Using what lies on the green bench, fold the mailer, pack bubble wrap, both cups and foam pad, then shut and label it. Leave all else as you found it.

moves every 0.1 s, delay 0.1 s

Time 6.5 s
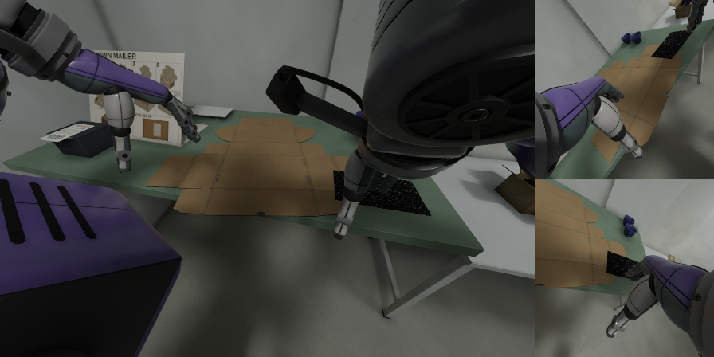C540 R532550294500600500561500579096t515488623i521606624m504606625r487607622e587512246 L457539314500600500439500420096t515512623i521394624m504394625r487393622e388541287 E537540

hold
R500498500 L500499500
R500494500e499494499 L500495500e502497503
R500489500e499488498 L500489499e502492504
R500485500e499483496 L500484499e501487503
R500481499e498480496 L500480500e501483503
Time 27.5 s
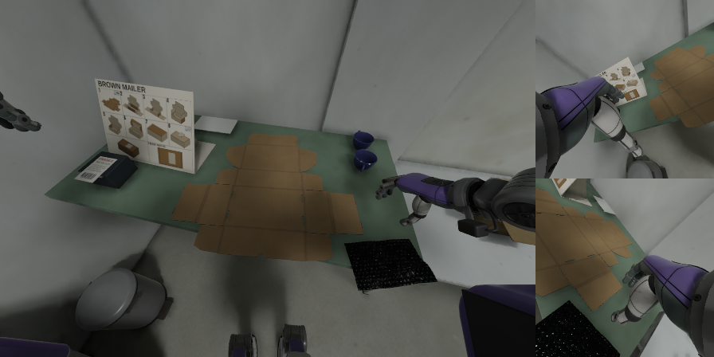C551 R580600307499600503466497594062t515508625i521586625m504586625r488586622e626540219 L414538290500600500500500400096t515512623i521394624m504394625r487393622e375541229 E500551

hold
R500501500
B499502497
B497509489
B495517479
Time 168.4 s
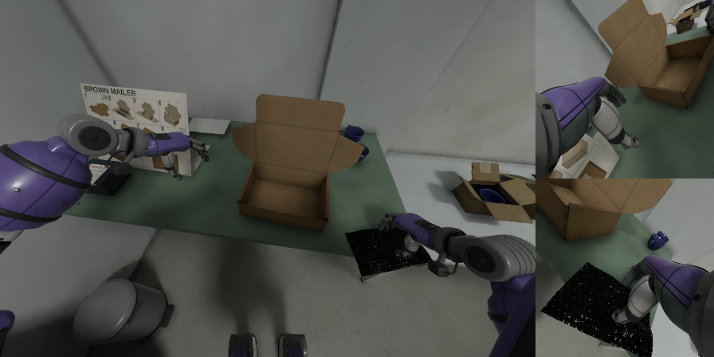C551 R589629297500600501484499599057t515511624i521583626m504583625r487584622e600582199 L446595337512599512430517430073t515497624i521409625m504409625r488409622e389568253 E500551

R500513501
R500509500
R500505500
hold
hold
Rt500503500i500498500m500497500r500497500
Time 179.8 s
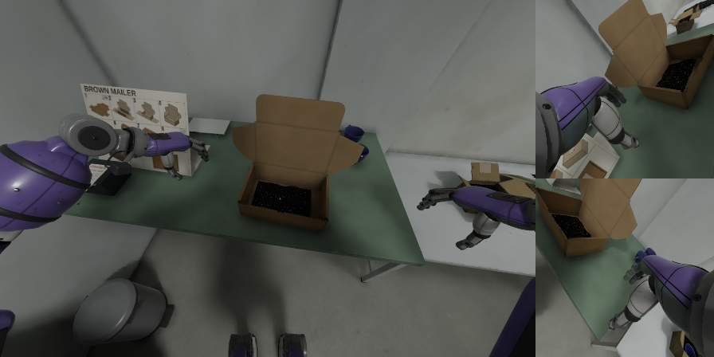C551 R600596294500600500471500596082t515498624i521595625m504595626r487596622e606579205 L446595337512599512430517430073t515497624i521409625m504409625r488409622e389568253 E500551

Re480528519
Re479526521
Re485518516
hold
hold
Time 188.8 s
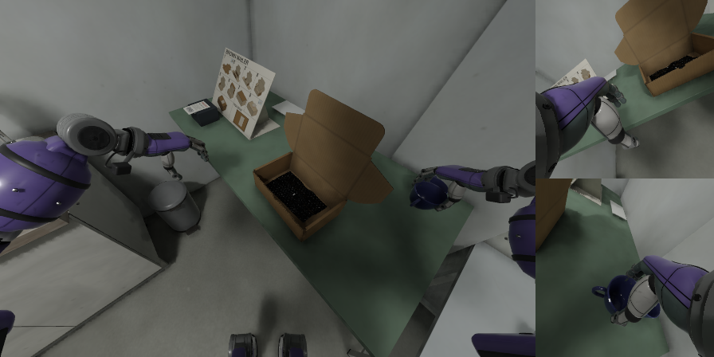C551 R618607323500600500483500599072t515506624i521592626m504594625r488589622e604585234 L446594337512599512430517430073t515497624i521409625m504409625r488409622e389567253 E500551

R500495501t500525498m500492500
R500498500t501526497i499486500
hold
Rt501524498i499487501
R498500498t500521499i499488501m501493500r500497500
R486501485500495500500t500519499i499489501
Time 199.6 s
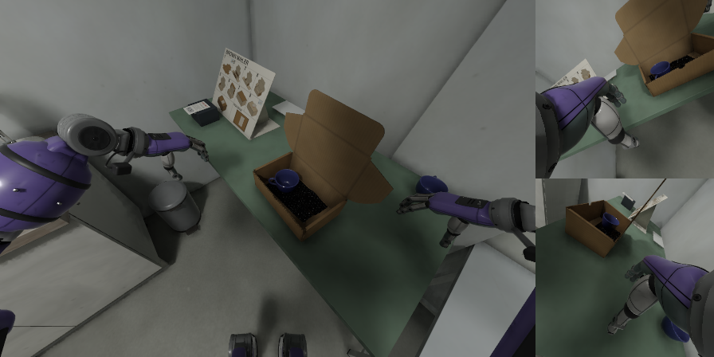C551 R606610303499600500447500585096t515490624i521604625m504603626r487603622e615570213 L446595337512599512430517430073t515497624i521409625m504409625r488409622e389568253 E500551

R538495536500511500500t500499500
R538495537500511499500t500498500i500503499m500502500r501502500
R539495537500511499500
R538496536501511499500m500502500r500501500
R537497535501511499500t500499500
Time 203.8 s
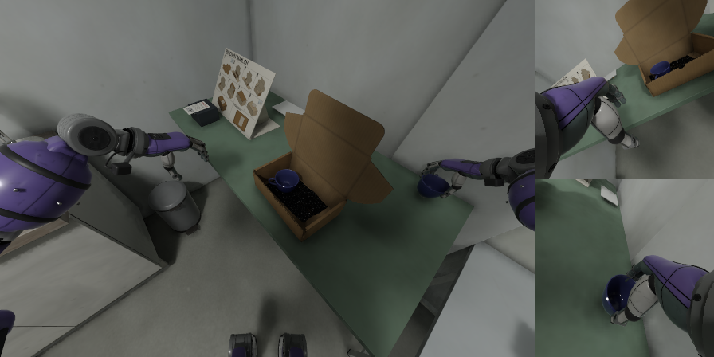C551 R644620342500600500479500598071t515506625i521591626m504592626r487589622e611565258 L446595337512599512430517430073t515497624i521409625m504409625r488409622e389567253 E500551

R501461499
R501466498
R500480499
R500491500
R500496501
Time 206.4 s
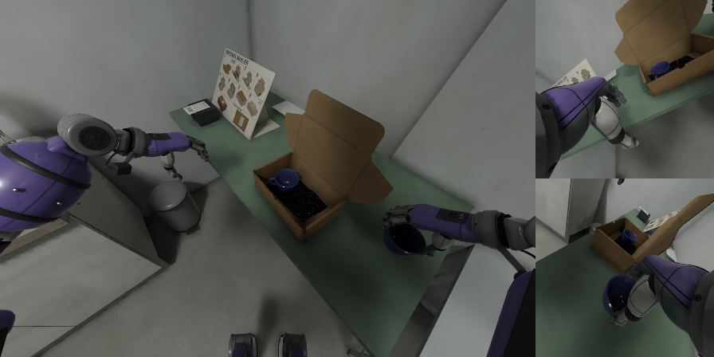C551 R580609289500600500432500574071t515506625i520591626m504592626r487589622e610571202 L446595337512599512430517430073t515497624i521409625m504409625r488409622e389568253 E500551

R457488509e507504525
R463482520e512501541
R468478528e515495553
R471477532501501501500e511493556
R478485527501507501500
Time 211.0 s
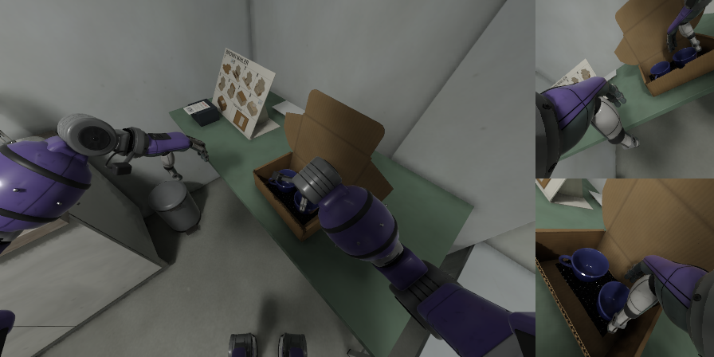C551 R532612327500600501547500588092t515493625i521600625m504601626r487600622e573596261 L446595337512599512430517430073t515497624i521409625m504409625r488409622e389567253 E500551

R493477499505501498500e477507500
R495476497505501497500e445522482
R495476491507504495500e442521478
R494475486508505493500r500501500e455513483
R494481490507504494500e473505491
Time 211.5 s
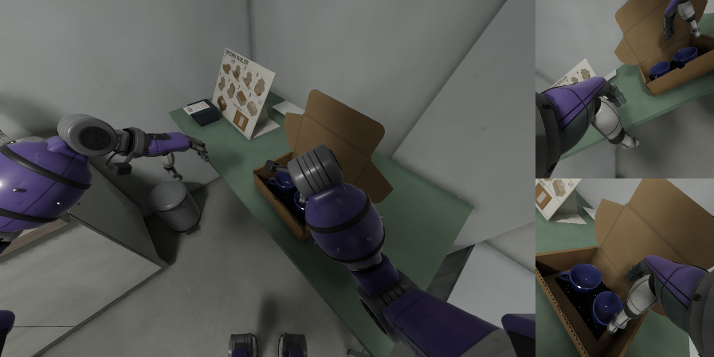C551 R530599325506599511551487585092t515493625i521600625m504601625r487601622e552603256 L446595337512599512430517430073t515497624i521409625m504409625r488409622e389567253 E500551

R497491496504502497500e485502494
R499497499
hold
hold
hold
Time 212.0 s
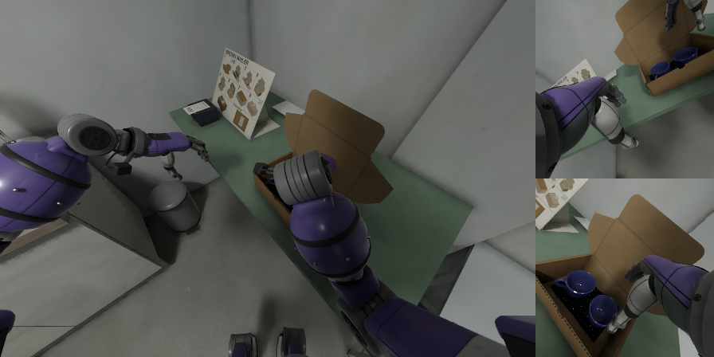C551 R529595323510598516552481583092t515493625i521600625m504601625r487601622e548603254 L446595337512599512430517430073t515497624i521409625m504409625r488409622e389568253 E500551

B501502500
B504506500
B508512500
B511519500
B515525500
B518529500
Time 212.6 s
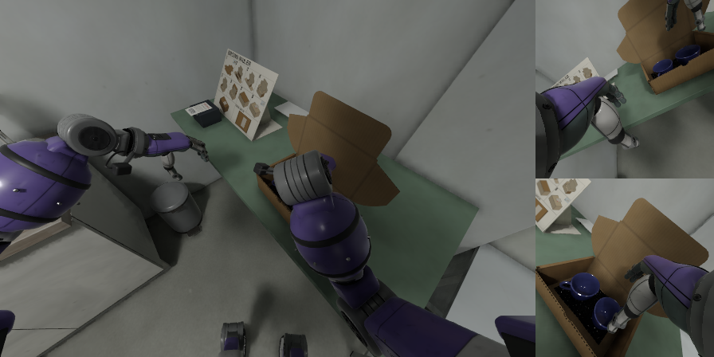C551 R529595323510598516552481583092t515493625i521600625m504601625r487601622e547603255 L446595337511599512430516430073t515497624i521409625m504409625r488409622e387568254 E500551

B520532500
B521534500
B522536500
B522536500
R500500500 B521536500
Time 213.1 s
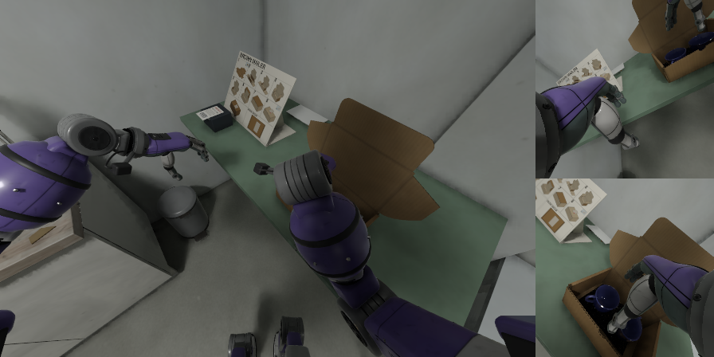C551 R529595323510598516552481583092t515493625i521600625m504601625r487601622e546603255 L446595337512599512430517430073t515497624i521409625m504409625r488409622e387568254 E500551

B520533500
B518530500
B515525500
B512519500
B509514500
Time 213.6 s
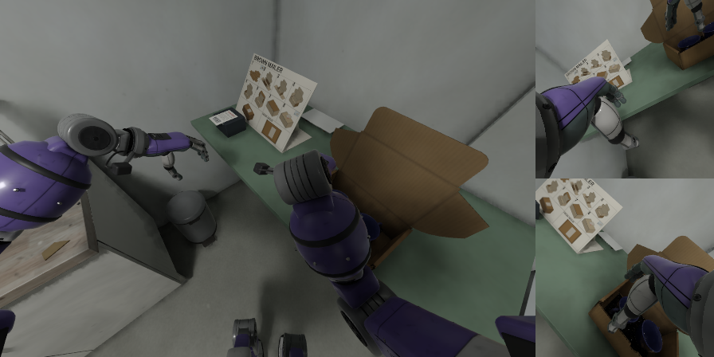C551 R529595323510598516552481583092t515493625i521600625m504601625r487601622e549603254 L446595337512599512430517430073t515497624i521409625m504409625r488409622e389567252 E500551

B505508500
B503504500
B507504500
B515507500
B525512500
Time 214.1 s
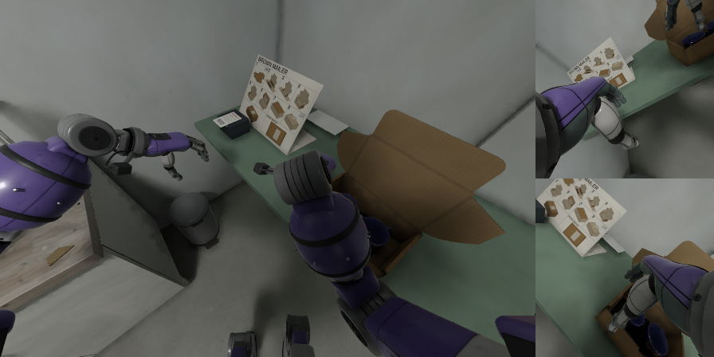C551 R529595323510598517552481583092t515493625i521600625m504601625r487601622e547604256 L446594338512599512430517430073t515497624i521409625m504409625r488409622e388568255 E500551

B534517500
B542522501
B548525501
B554528501
B557529501
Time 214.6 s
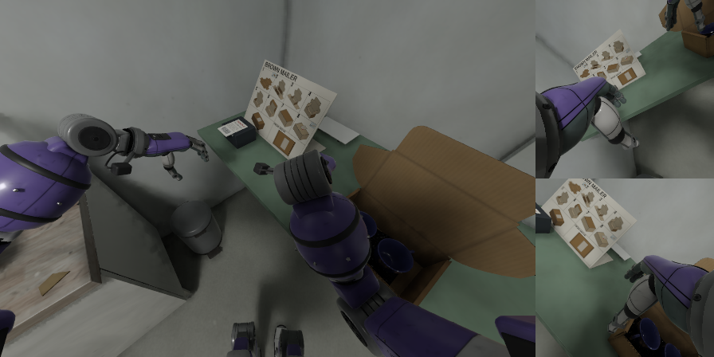C551 R529595323510598517552481583092t515493625i521600625m504601625r487601622e547604258 L446595337512599512430517430073t515497624i521409625m504409625r488409622e387568256 E500551

B560531501
B562532501
B562532501
B561531501
B557529501
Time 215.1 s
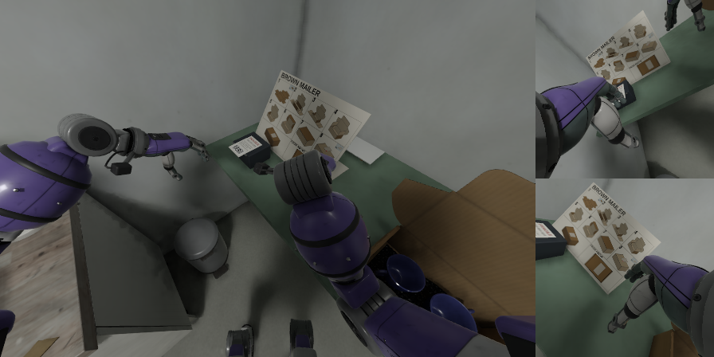C551 R529595323510598516552481583092t515493625i521600625m504601625r487601622e547603257 L446595337512599512430517430073t515497624i521409625m504409625r488409622e387567255 E500551

B555528501
B548525500
B542521500
B533517500
B526513501
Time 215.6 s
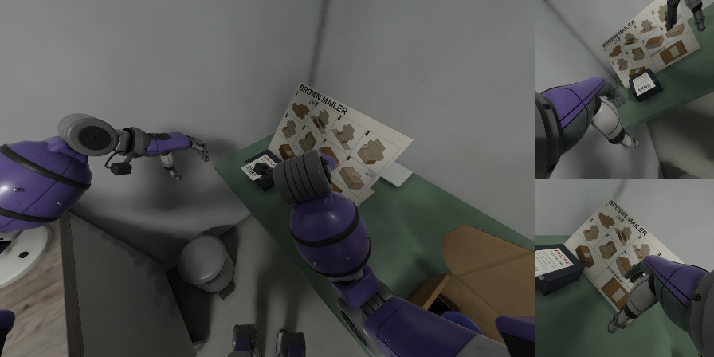C551 R529595323510598516552481583092t515493625i521600625m504601625r487601622e549603253 L446595337512599512430516430073t515497624i521409625m504409625r488409622e389567252 E500551

B517509501
B508504500
hold
hold
hold
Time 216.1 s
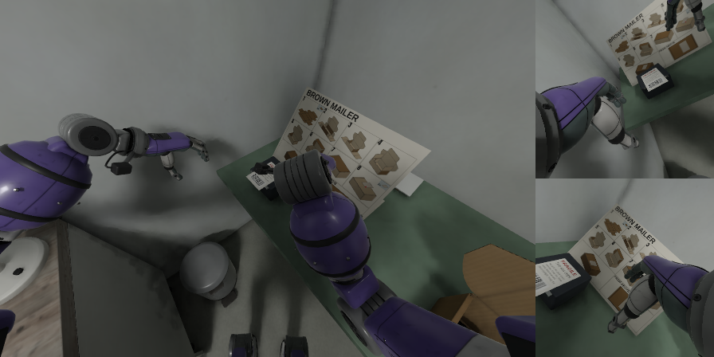C551 R529595323510598516552481583092t515493625i521600625m504601625r487601622e548603254 L446595337512599512430517430073t515497624i521409625m504409625r488409622e389568253 E500551

hold
hold
hold
hold
R511489514500501500500t500499500i500501500m500501500
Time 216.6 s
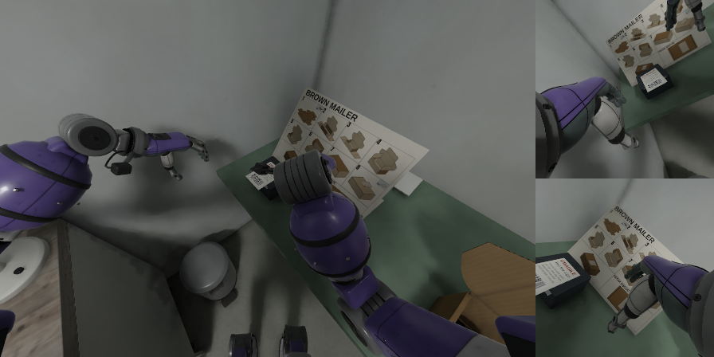C551 R529595323510598516552481583092t515493625i521600625m504601625r487601622e548603254 L446595337512599512430517430073t515497624i521409625m504409625r488409622e389568253 E500551

R521477528501502500500t500498500i500502500m500502500r500502500
R526470535501502501500
R526470533501502501500t500498500i500501500m500502500
R527469532501502500500
R528470531501502500500t500499500i500501500m500502500r500502500
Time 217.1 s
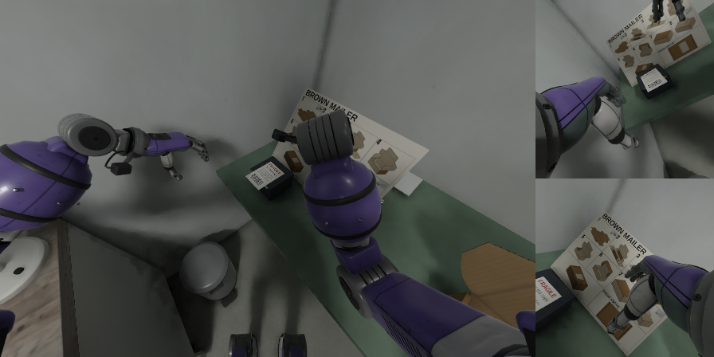C551 R539584336509598517555481581096t515491624i521603625m504603626r487603622e549597267 L446595337512599512430517430073t515497624i521409625m504409625r488409622e389567253 E500551

R531471529501502500500
R535470525501503500500t500499500i500502500r500502500
R540471517m500501500
R542473509502502500500t500498499i500503499m500502500r500501500
R545474501502502500500
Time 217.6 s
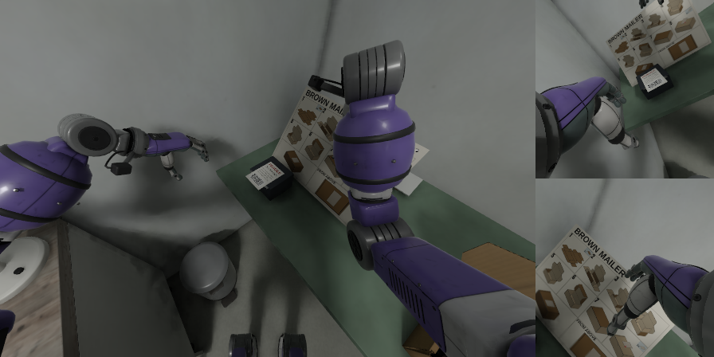C551 R559567350510598517558481579096t515490624i521604625m504605626r487606622e557584283 L446595337512599512430517430073t515497624i521409625m504409625r488409622e389568253 E500551

R545476495501503500500r500501500e512489508
R545477493501503500500t500499500e505490508
R545478492501502500500e504489509
R545478492501502500500e508486510
R545478492501503500500e512484509
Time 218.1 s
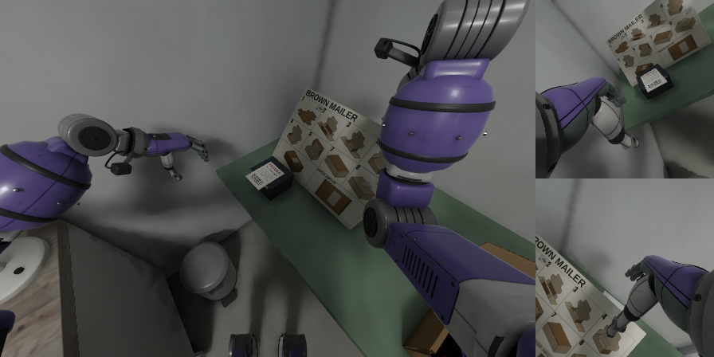C551 R580555348510598519561479576096t515488623i521606624m504606626r487607622e561579287 L446595337512599512430517430073t515497624i521409625m504409625r488409622e389568253 E500551

R542486493e516489504
R540496494501503501500
R537509498500505505500
R534519503499507510500
R532532507499508512500
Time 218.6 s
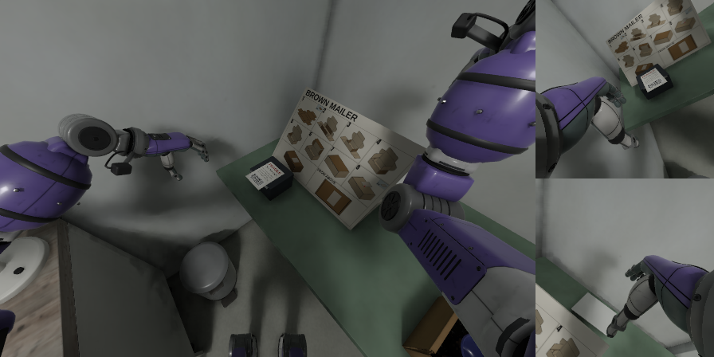C551 R602551345507598519566481572096t515488623i521606624m504606626r487607622e569574289 L446595337512599512430517430073t515497624i521409625m504409625r488409622e389568253 E500551

R531540509499508512500
R530546509499507512500
R529546509499506510500
R528547508500504506500
R525546508
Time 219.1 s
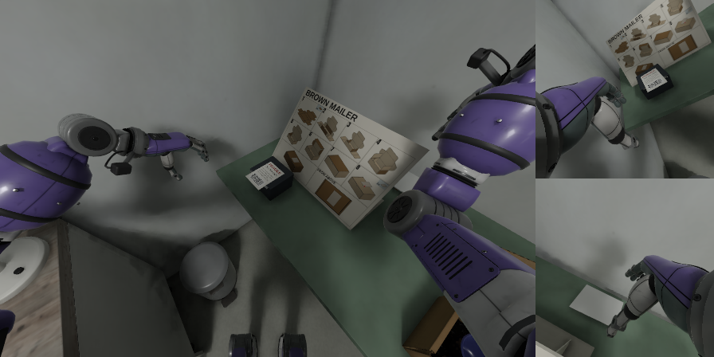C551 R619574350486598517578500563096t515488623i521606624m504606626r487607622e572578284 L446595337512599512430517430073t515497624i521409625m504409625r488409622e389567253 E500551

R520546506
R516543505
R510529503
R505515501
R502505500
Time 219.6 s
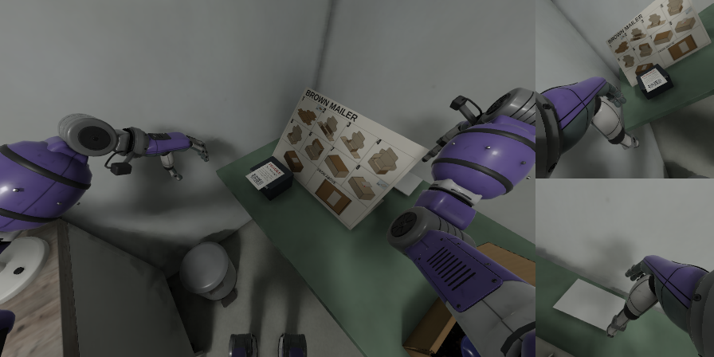C551 R628593352486597517578500563096t515488623i521606624m504606626r487607622e573583279 L446595337512599512430517430073t515497624i521409625m504409625r488409622e389567253 E500551

hold
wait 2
Rt500497499i500504498m500502499r500500499
Rt499489495i500512494m500508495r500505497
Rt499482489i500519488m500515490r500512493
Rt501481486i500520486m500515489r500520487
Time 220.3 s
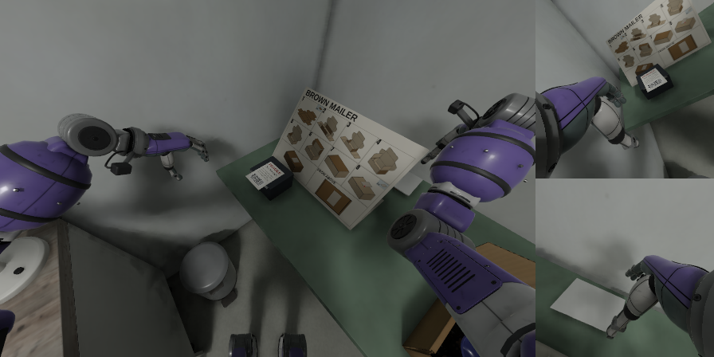C551 R628594352486597517578500563096t514481620i521611622m504611622r487610620e573583279 L446595337512599512430517430073t515497624i521409625m504409625r488409622e389568253 E500551

Rt503486489i500513489m500515489r501514489
Rt500493493i500507493m500510492
Rt498497497m500506495r500506494
Rt498499499i500501498r500505496
R501503500t500502501i500499501m500499501r500502499
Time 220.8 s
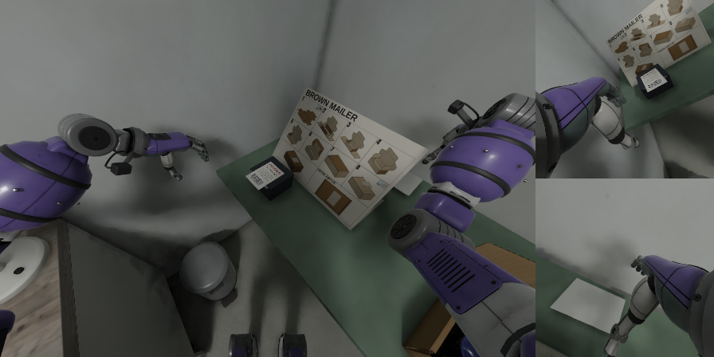C551 R628594352486597517578500563096t515464607i521629608m504630609r488627607e573583279 L446595337512599512430517430073t515497624i521409625m504409625r488409622e389568253 E500551

R506517499i500497502m500499501
R512533498i500498502m500498502r500498502
R514540498m500499500r500498502
R512540498t500503503i500497502m500498501r500496503
R507541499t500503504i500497502m500497503
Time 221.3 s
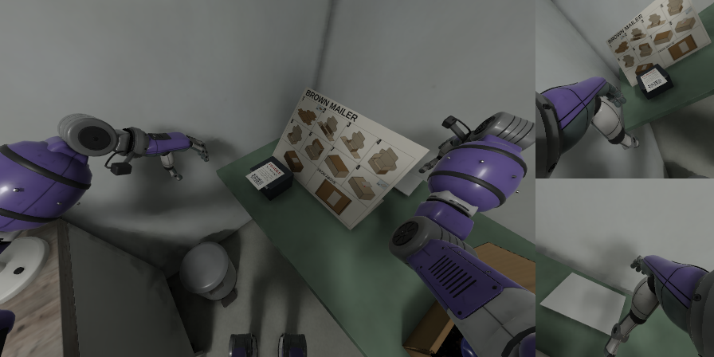C551 R633607352486597517578500563096t515466608i521627609m504628610r488628607e575586275 L446595337512599512430517430073t515497624i521409625m504409625r488409622e389568253 E500551

R503543502t500501500m500500501r500496503
R499543505t500500501i500499501m500499501r500498502
R497541506t500501501i500501500
R497533505t500503502i500499501m500498501
R498521504t500503502i500498502m500497503
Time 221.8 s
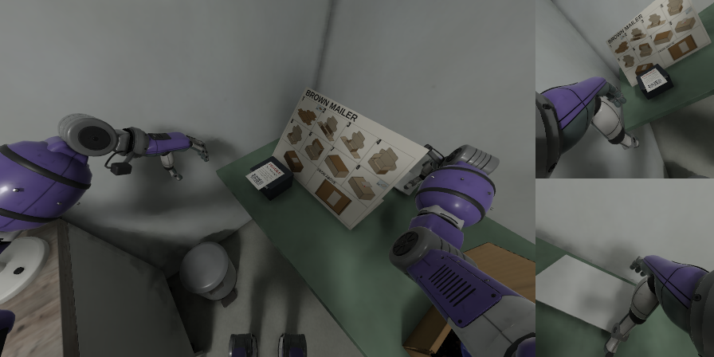C551 R633629353486597517578500563096t515469611i521625611m504626612r488624610e574589272 L446595337512599512430517430073t515497624i521409625m504409625r488409622e389568253 E500551

R499513503t500501500i500498501m500499500
R500509501t500499500i500499501m500499501
R500505500t500499500i500498501
Rt500503502i500497502m500498501
Rt500500499i500499500m501500500
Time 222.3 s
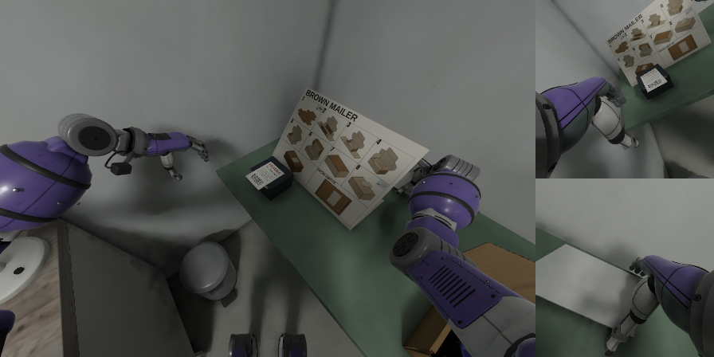C551 R633635354486597517578500563096t515470612i521622613m504624613r488624610e574589272 L446595337512599512430517430073t515497624i521409625m504409625r488409622e389567253 E500551

Rt500503501i500498501m500499500r500494505
Rt500500501i500499501m500499501r500498502
Rt500506504i500494505m500493505r500493505
Rt500508505i500490507m500489508r500490506
Rt500509505i501489508m500489508r500487508
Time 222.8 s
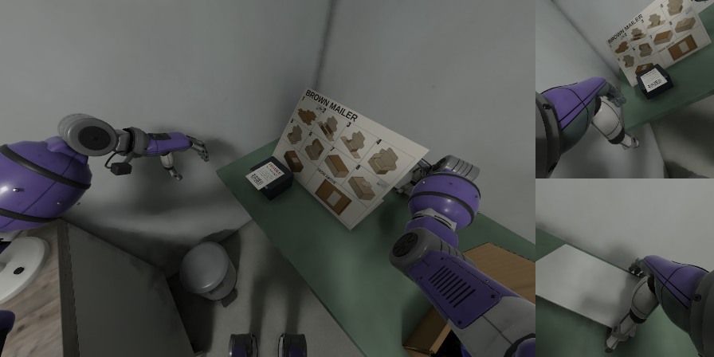C551 R633635354486597517578500563096t515475615i521617617m504619617r488618615e574589272 L446595337512599512430517430073t515497624i521409625m504409625r488409622e389568253 E500551

Rt500507504i500488506m500489506r500488505
Rt500503502i500499500m500499500r500496502
R499501500t500499498i500498500r500499500
Rt499504500i500497500m500502498r500501500
Rt499506502i500495502r500499500
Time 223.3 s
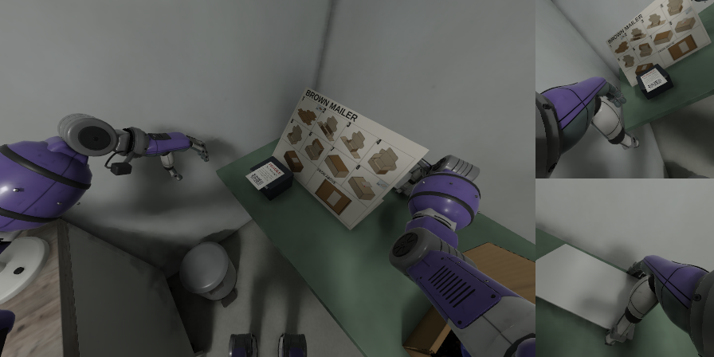C551 R633635354486597518578500563096t515478618i521611621m504611622r488609621e574589272 L446595337512599512430517430073t515497624i521409625m504409625r488409622e389568253 E500551

Rt500506502m500499500
Rt500506503i500493503m500497502
Ri500492503
Rt498505501
hold
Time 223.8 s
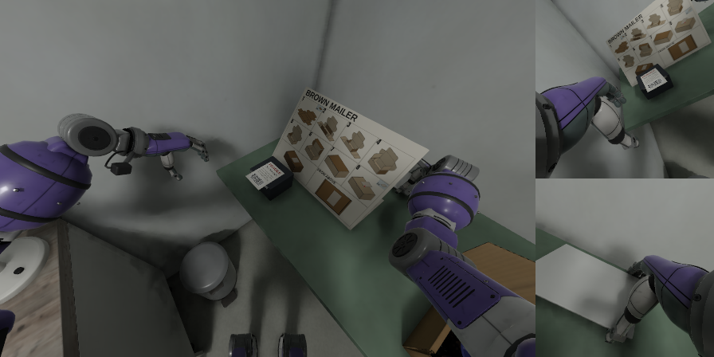C551 R633635354486597518578500563096t516481619i521611622m504610623r488610620e574589272 L446595337512599512430517430073t515497624i521409625m504409625r488409622e389568253 E500551

R500497500
R500492500
R502484498
R503476496
R504469494
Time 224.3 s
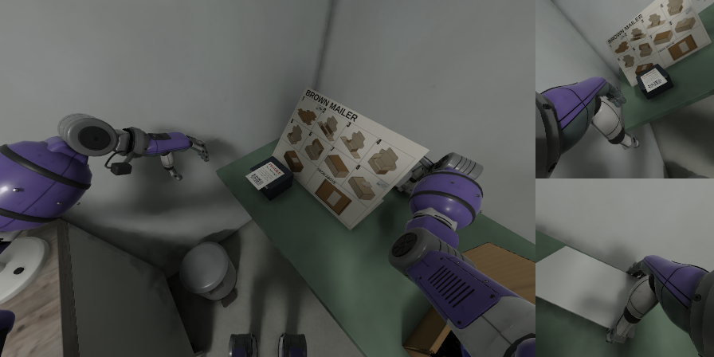C551 R633631354486597517578500563096t515481619i521611622m504610623r488610620e574589272 L446595337512599512430517430073t515497624i521409625m504409625r488409622e389568253 E500551

R503467495
R502475496
R501487498500500501500
hold
hold
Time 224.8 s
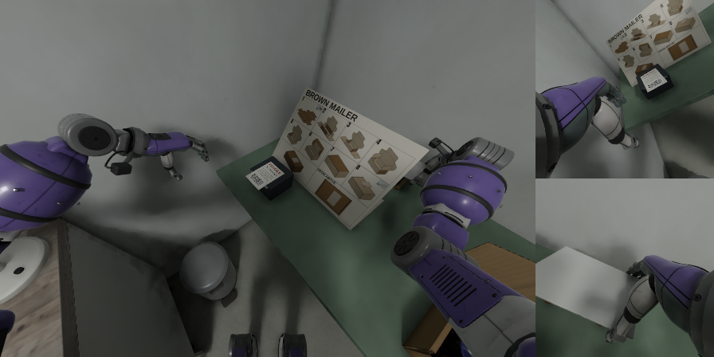C551 R634618352486597518578500562096t515481619i521611622m504610623r488610620e575588272 L446595337512599512430517430073t515497624i521409625m504409625r488409622e389568253 E500551

R500500500
hold
R500496500
R501479499
R501459498e502491510
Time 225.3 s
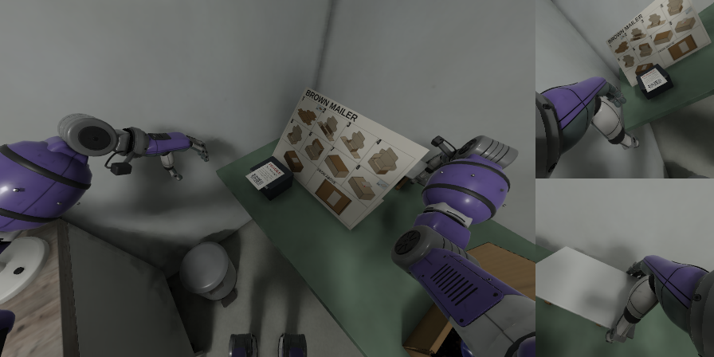C551 R634615351486597518578500562096t515481619i521611622m504610623r488610620e575587273 L446595337512599512430517430073t515497624i521409625m504409625r488409622e389568253 E500551

R499446498502500498500e501490511
R496445498504499496500e500492509
R495447498506498493500
R495446497509497490500
R495446497510497489500
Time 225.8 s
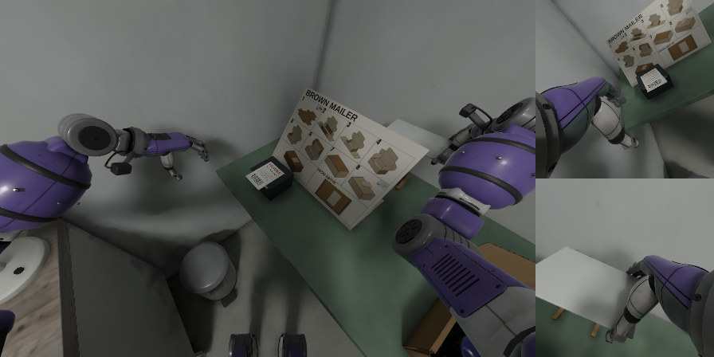C551 R633589351493597525577489563096t515481619i521611622m504610623r488610620e575584277 L446595337512599512430517430073t515497624i521409625m504409625r488409622e389568253 E500551

R494445497511497489500
R493445497511497489500i499492503m500499500r501497501
R490449497510497489500
R483453496510497489500
R473459496511497488500
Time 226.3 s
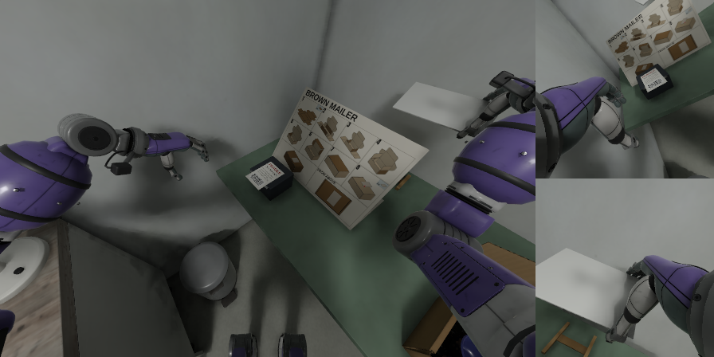C551 R630560350511589543568461562096t515481619i521611622m504610623r488610620e575583278 L446595337512599512430517430073t515497624i521409625m504409625r488409622e389568253 E500551

R462468496511497488500
R455476496510497489500e484515490
R452481496510497489500e488518484
R451487496510495490500e494518479
R453502496505490495500e501517477
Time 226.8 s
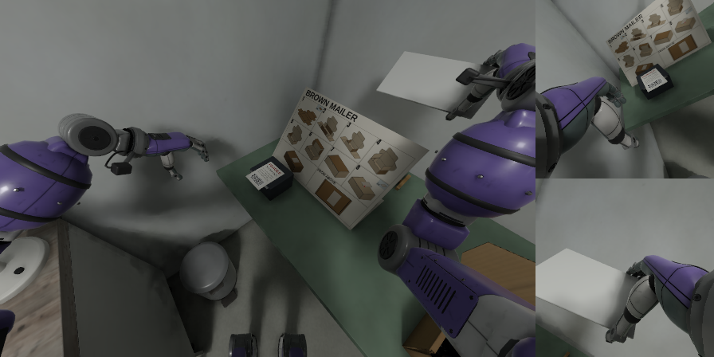C551 R608545348527575561553436556096t515481619i521611622m504610623r488610620e569589274 L446595337512599512430517430073t515497624i521409625m504409625r488409622e389568253 E500551

R457514497499485499500e502514479
R459521497496482501500
R458522498495482501500
R458523500495482501500
R459523501495482501500e504508484
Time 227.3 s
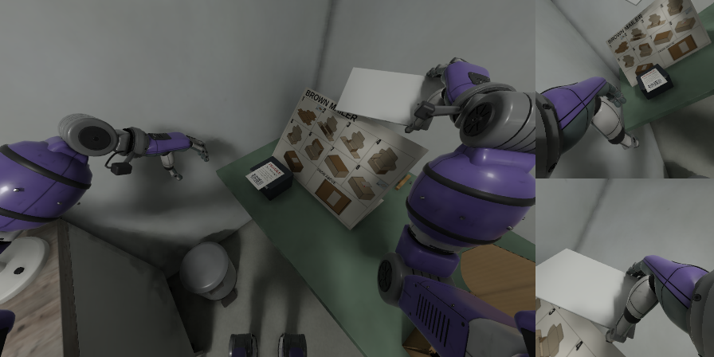C551 R582554347509576564532437571096t515481619i521611622m504610623r488610620e567597263 L446595337512599512430517430073t515497624i521409625m504409625r488409622e389568253 E500551

R459522500495482501500e513506482
R460521498496482501500
R459521495496482502500
R458523493495481502500
R460522490495482501500
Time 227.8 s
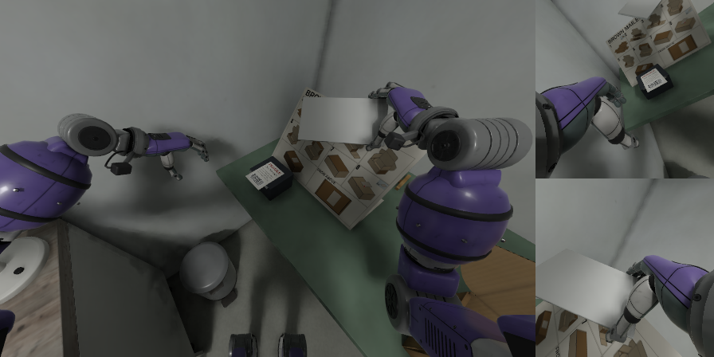C551 R559565344487581557508444582096t515481619i521610622m504610623r488610620e569601254 L446595337512599512430517430073t515497624i521409625m504409625r488409622e389568253 E500551

R463522487496482501500
R464524483496482501500
R467525481496482501500
R466526478495482501500m501499500r500496501
R466525477495482501500
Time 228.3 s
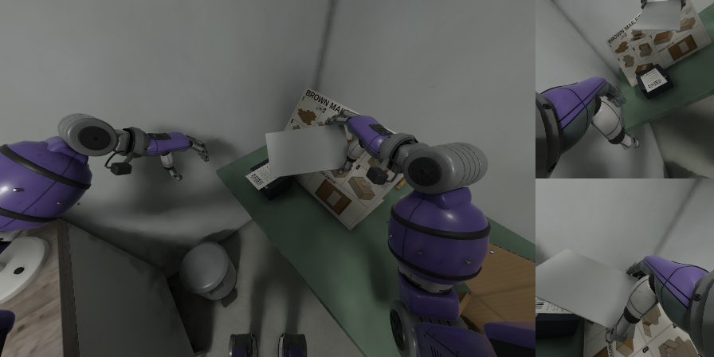C551 R542577336472585545483449585096t515481619i521610622m504610623r488610620e569603246 L446595337512599512430517430073t515497624i521409625m504409625r488409622e389568253 E500551

R469523478496483501500e500504483
R474520481496485501500e499503486
R483514487497490501500
R492507494499495500500
R497504498499498500500
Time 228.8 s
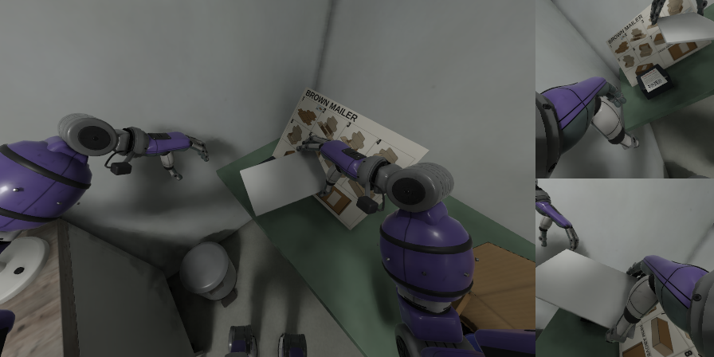C551 R528587326461587532464454581096t515481619i521610622m505610623r488609620e570605238 L446595337512599512430517430073t515497624i521409625m504409625r488409622e389568253 E500551

hold
hold
hold
Rt498505502i499493502r500497501 B496502499
B486508497
B475516495
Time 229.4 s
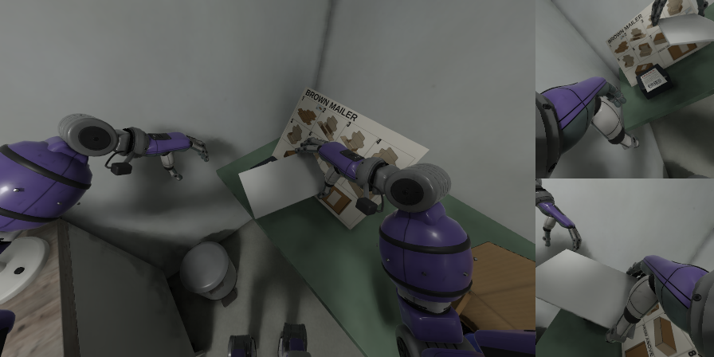C551 R527588326461587530463455581096t515481619i520610622m505610623r488609620e569605236 L446595337511599511430516430073t515497624i521409625m504409625r488409622e388567251 E500551

B471518494
R498498497 B477515495
B490506497
B497499493
B498495484
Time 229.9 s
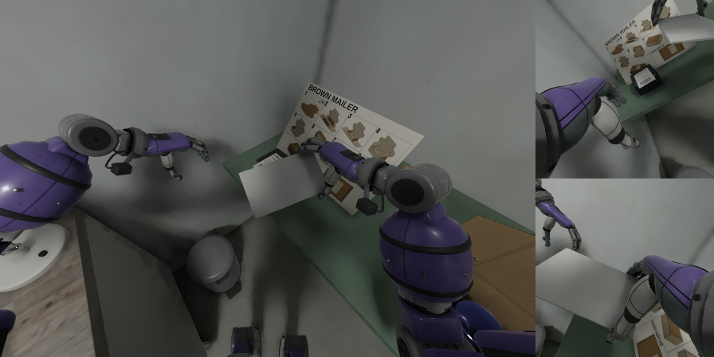C551 R528587326461587531463455581096t515481619i520610622m505610623r488609620e570605237 L446595337512599512430517430073t515497624i521409625m504409625r488409622e389568253 E500551

B495494474
B492492464
B489491455
B486489446
B484487438
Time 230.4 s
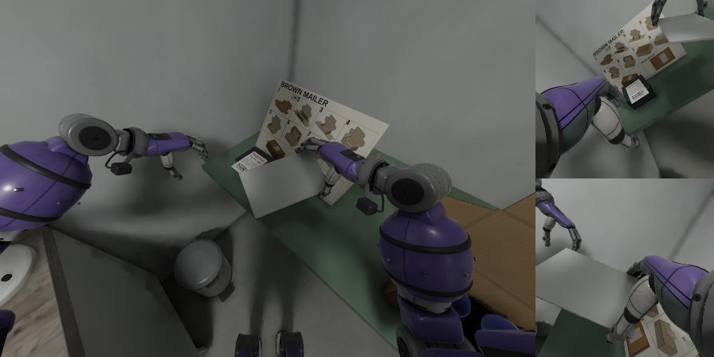C551 R528587326461587530463455581096t515481619i520610622m505610623r488609620e570605237 L446595337512599512430516430073t515497624i521409625m504409625r488409622e389568252 E500551

B483486432
B482485427
B481485423
B480484419
B480484418
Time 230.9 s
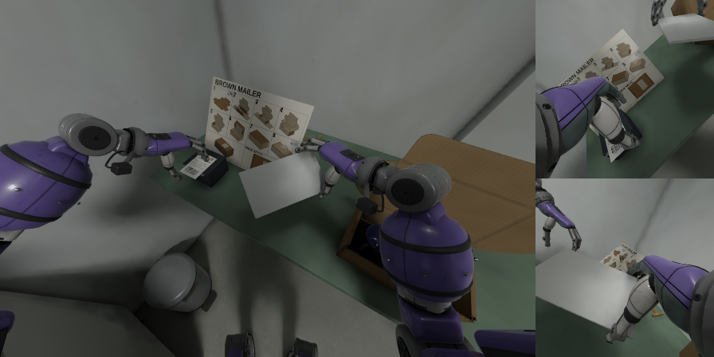C551 R528587326461587531463455581096t515481619i520610622m505610623r488609620e568605240 L446595337512599512430516430073t515497624i521409625m504409625r488409622e387568250 E500551

B480484419
B480484420
Rt499505501i501494502m500499500r500496501 B480484420
B481485425
B483486431
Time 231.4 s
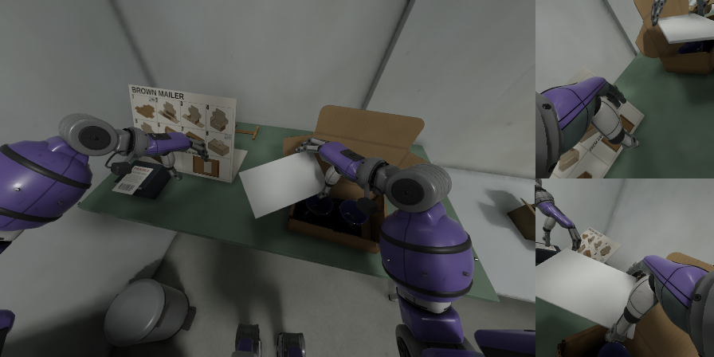C551 R528587326461587531463455581096t515481619i521611622m504611623r488609620e568605240 L446595337511599512430516430073t515497624i521409625m504409625r488409622e387568251 E500551

B484487436
B487489444
B489490452
B491492460
B492494470
